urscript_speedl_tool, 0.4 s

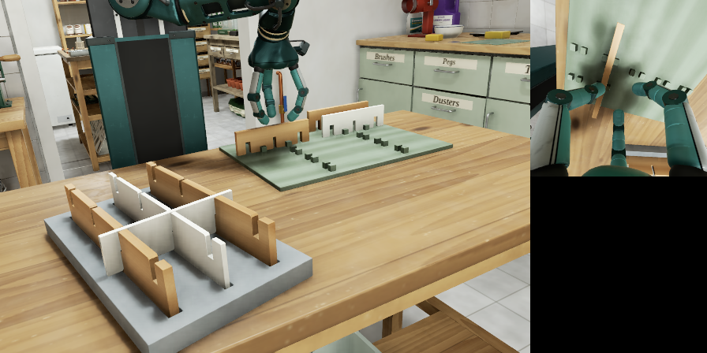R 9 199 874, -1 100 -1, 26 0 -97, 46, tips 0 -31 153, 27 16 153, -27 16 153. Base. Camera 289, -2 36 93, 100 6 0

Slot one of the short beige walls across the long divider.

speedl(in_tool([-0.004, -0.059, 0.013, -0.01, 0.00, -0.39]), a=5)
rq_move(176)
set_thumb([0.000, 0.000, 0.000])
set_index([0.000, 0.000, 0.000])
set_middle([0.000, 0.000, 0.000])
set_base([0.000, 0.000, 0.000])
